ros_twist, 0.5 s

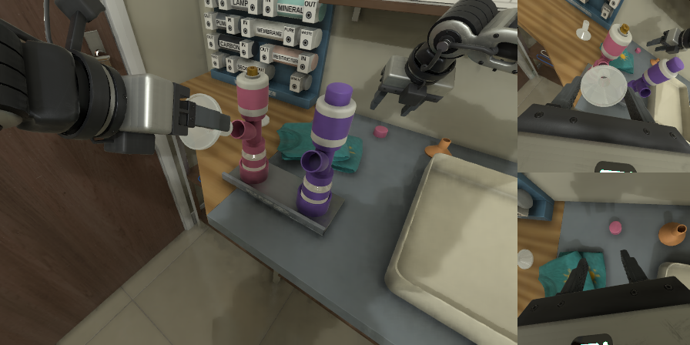R 523 -436 131, 49 -18 -85, -50 -86 -11, 58. L 416 -12 220, 55 -60 -58, -61 -76 21, 75. Base. Head -15 43. Camera 120 -21 392, 71 -19 -68, -26 -97 0

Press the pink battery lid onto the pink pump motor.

right_twist: {linear: {x: 0.091, y: -0.104, z: -0.109}, angular: {x: -0.22, y: 0.00, z: -0.12}}
right_gripper: {position: 0.058}
left_twist: {linear: {x: 0.000, y: 0.000, z: 0.000}, angular: {x: 0.00, y: 0.00, z: 0.00}}
left_gripper: {position: 0.065}
cmd_vel: {linear: {x: 0.000, y: 0.000}, angular: {z: 0.000}}
head: {pan: 0.00, tilt: 0.00}
